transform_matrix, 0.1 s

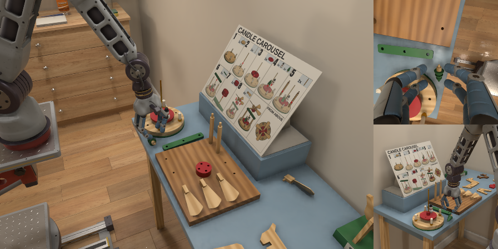R 718 -174 75, 10 -9 -99, -98 -20 -8, 33, tips 18 -25 146, 18 25 147, -18 25 147, -18 -25 147. Base. Camera 508 -951 727, 32 72 -62, 91 -41 0
matrix: 0.196 -0.975 0.101 0.718 -0.975 -0.205 -0.090 -0.174 0.109 -0.080 -0.991 0.075; gripper: 0.033; thumb: 0.018 -0.025 0.146; index: 0.018 0.025 0.147; middle: -0.018 0.025 0.147; ring: -0.018 -0.025 0.147
base: 0.000 0.000 0.000

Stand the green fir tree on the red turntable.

matrix: 0.190 -0.976 0.106 0.713 -0.975 -0.200 -0.098 -0.177 0.117 -0.084 -0.990 0.057; gripper: 0.034; thumb: 0.018 -0.025 0.147; middle: -0.018 0.026 0.147; ring: -0.018 -0.026 0.147
